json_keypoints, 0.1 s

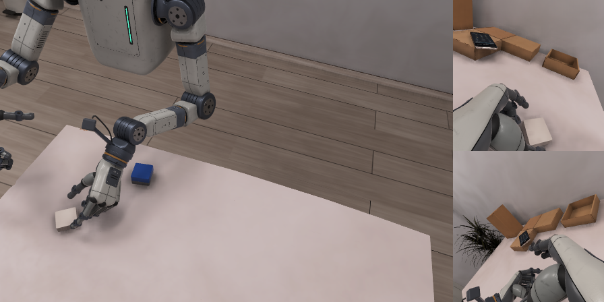R 467 -28 204, -27 93 -24, 96 27 -1, 96, tips 15 -12 123, 21 106 124, 4 106 125, -13 107 122, -28 104 102. L 509 88 44, 48 -62 -62, -79 -61 -1, 46, tips 15 -5 125, 15 -89 126, 6 -43 74, -10 -40 66, -21 -39 59. Camera 838 511 782, -64 -15 -75, -31 95 7
{"right": {"points": [499.4, -140.4, 232.3, 411.5, -44.2, 204.4, 523.1, -12.5, 203.1], "thumb": [14.9, -12.0, 123.1], "index": [21.1, 105.6, 124.2], "middle": [3.9, 106.3, 125.3], "ring": [-12.6, 106.7, 121.6], "little": [-28.1, 104.3, 102.2]}, "left": {"points": [450.9, 161.6, 118.8, 482.7, 67.6, 43.8, 534.7, 107.8, 44.2], "thumb": [14.7, -5.2, 124.7], "index": [15.0, -88.8, 125.9], "middle": [6.4, -43.2, 73.8], "ring": [-10.0, -40.2, 65.7], "little": [-21.3, -38.6, 59.2]}}

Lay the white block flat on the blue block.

{"right": {"points": [499.4, -140.4, 232.7, 411.4, -44.2, 204.7, 523.0, -12.5, 203.5]}, "left": {"points": [458.7, 150.5, 104.8, 489.7, 57.6, 28.1, 541.6, 97.7, 28.5], "thumb": [14.6, -6.3, 124.7], "index": [15.0, -87.6, 125.9], "middle": [6.4, -43.2, 73.9], "ring": [-10.2, -40.2, 65.3], "little": [-21.0, -38.7, 59.1]}}
